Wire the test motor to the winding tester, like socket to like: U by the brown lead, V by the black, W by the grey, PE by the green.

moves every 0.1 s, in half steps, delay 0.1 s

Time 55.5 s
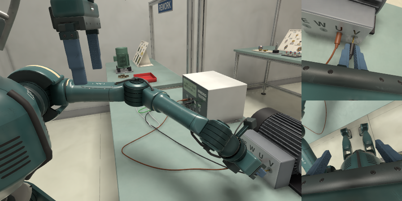C522 R467522342500600500503500400110e450482271 L570604356569571516522500403012e482554404

L511500503
L513500506
L511502505
L513502506
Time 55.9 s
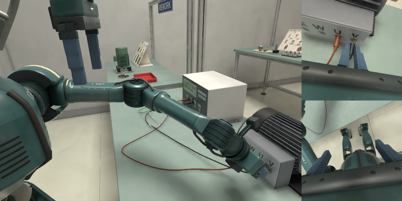C522 R466522342500600500503500400110e450482271 L572604356569571515522500402012e482554402

L515502505
L513502504
L515502507
L519502508
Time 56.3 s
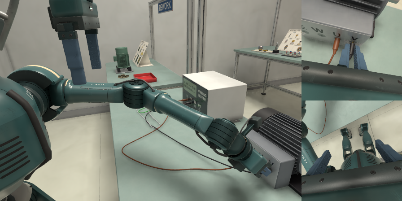C522 R466521342500600500503500400110e450482271 L573604357569571516522500403012e482554400

L520502508
L522502509
L515502507
L513502506
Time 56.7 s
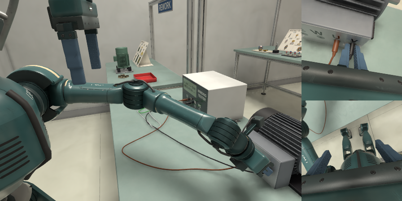C522 R466521342500600500503500400110e450482271 L574604357568572515522500403012e482554399

L509502505
L505502504
L501502502
L499502502
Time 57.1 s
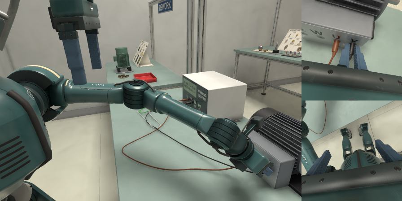C522 R467522342500600500503500400110e450482271 L574604357569571515522500402012e482554400

L498500501
hold
hold
L498500501502500501510
hold
